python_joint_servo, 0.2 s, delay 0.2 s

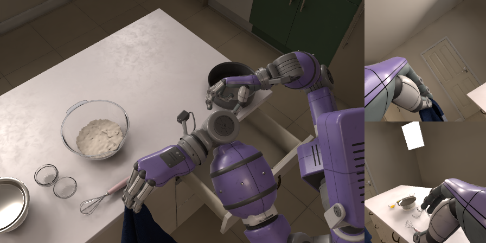R joints -11 87 91 126 -86 65 -104, 431 -277 1260, 45 64 -62, 89 -38 26, 45, tips 15 17 124, 24 77 125, 6 77 125, -10 40 66. L joints 162 -4 -90 49 -144 104 -112, 624 55 1411, 55 48 -69, -51 -46 -72, 0, tips 13 -40 125, 20 -49 125, 3 -50 126, -12 -47 122. Torso joints 375. Camera 510 310 2047, 3 -57 -82, -100 -5 0
right.servo_j([-0.193, 1.518, 1.596, 2.207, -1.503, 1.139, -1.821])
right.gripper.move(0.045)
right.move_thumb(0.015, 0.017, 0.124)
right.move_index(0.024, 0.077, 0.125)
right.move_middle(0.006, 0.077, 0.125)
right.move_ring(-0.010, 0.040, 0.066)
left.servo_j([2.823, -0.078, -1.568, 0.853, -2.509, 1.814, -1.951])
left.gripper.move(0.000)
left.move_thumb(0.013, -0.040, 0.125)
left.move_index(0.020, -0.049, 0.125)
left.move_middle(0.003, -0.050, 0.126)
left.move_ring(-0.012, -0.047, 0.122)
torso.move(0.375)

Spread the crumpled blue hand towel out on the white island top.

right.servo_j([-0.193, 1.517, 1.596, 2.206, -1.502, 1.138, -1.822])
right.move_thumb(0.015, 0.016, 0.124)
right.move_index(0.024, 0.078, 0.125)
left.servo_j([2.797, -0.236, -1.638, 0.527, -2.537, 1.809, -2.010])
left.move_thumb(0.018, -0.068, 0.112)
left.move_index(0.019, -0.033, 0.118)
left.move_middle(0.005, -0.041, 0.121)
left.move_ring(-0.012, -0.048, 0.122)
